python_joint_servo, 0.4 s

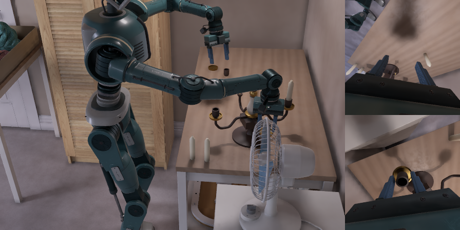R joints 77 19 -76 44 -106 88 124, 625 -207 977, 0 0 -100, -98 18 0, 42. L joints 77 64 -78 110 88 -78 -13, 451 254 1042, 13 -22 -97, 85 53 0, 72. Torso joints 488. Base. Camera 398 -1610 1940, -8 84 -54, 100 7 -3
right.servo_j([1.345, 0.329, -1.321, 0.768, -1.844, 1.537, 2.167])
right.gripper.move(0.042)
left.servo_j([1.343, 1.123, -1.356, 1.928, 1.544, -1.359, -0.224])
left.gripper.move(0.072)
torso.move(0.488)
base.move(0.000, 0.000, 0.000)

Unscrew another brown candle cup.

right.servo_j([1.338, 0.321, -1.296, 0.757, -1.867, 1.544, 2.700])
right.gripper.move(0.043)
